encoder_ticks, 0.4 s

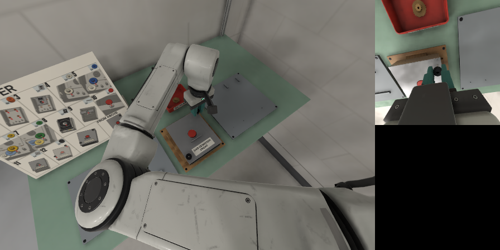R joints -55 66 95 111 -66 -95 -56, 711 -36 75, 0 0 -100, -2 -100 0, 21. Torso joints 509. Base. Head -34 64. Camera 493 160 541, 36 -25 -90, -57 -82 0
1423,2799,3124,3315,1297,972,1416,21,509,0,0,2048,1656,2777

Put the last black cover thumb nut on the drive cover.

1422,2795,3128,3313,1302,974,1418,16,509,0,0,2048,1656,2777
